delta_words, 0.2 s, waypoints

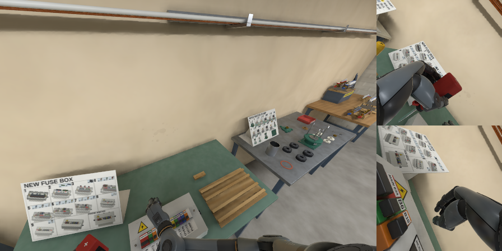R -167 709 304, -12 66 74, -70 -59 41, 10, tips 17 33 124, 25 60 124, 6 60 125, -13 40 67. L -307 548 103, 39 0 92, 92 0 -39, 36, tips 17 -17 123, 26 -69 125, 6 -69 125, -15 -69 121. Base. Head -14 34. Camera 1665, 0 56 83, 100 0 0

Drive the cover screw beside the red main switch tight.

R left 4 down 1 near 3 open 1t500500500i500500500r500500499 L right 23 down 2 away 18 cw 3 close 15t505460487i498521493m500512496r501506498 B500500500 E500500
